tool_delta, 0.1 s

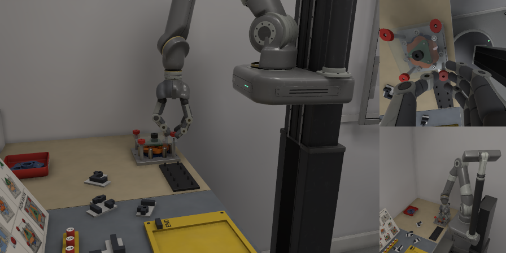R -52 356 1188, 0 100 0, 100 0 9, 19, tips 0 -20 175, 30 15 176, 0 22 179, -30 14 176. Base. Camera 467, 0 28 96, 100 -2 0

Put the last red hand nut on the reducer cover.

R501501501500500500485t500505498i500500500m500490497r500501500 B500500500
